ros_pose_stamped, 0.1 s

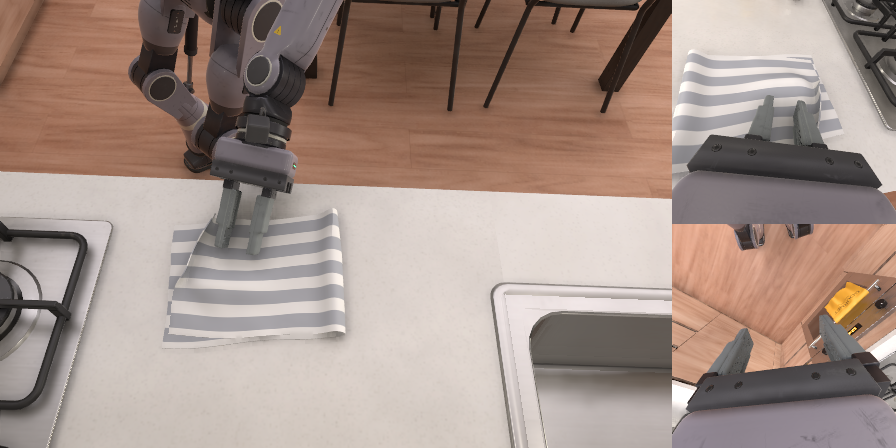R 341 12 605, 0 0 -100, 0 100 0, 94. L 388 704 400, 72 46 -52, 55 -84 1, 30. Camera 533 1007 972, -38 -36 -85, -73 69 3
right_pose: {position: {x: 0.3406, y: 0.0118, z: 0.6049}, orientation: {x: -0.001, y: 1.000, z: 0.001, w: 0.000}}
right_gripper: {position: 0.0940}
left_pose: {position: {x: 0.3882, y: 0.7040, z: 0.4001}, orientation: {x: -0.834, y: -0.250, z: -0.471, w: 0.137}}
left_gripper: {position: 0.0300}

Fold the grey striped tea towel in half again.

right_pose: {position: {x: 0.3409, y: 0.0124, z: 0.6048}, orientation: {x: -0.001, y: 1.000, z: 0.000, w: 0.000}}
left_pose: {position: {x: 0.3939, y: 0.6935, z: 0.3961}, orientation: {x: -0.837, y: -0.250, z: -0.468, w: 0.135}}
left_gripper: {position: 0.0479}
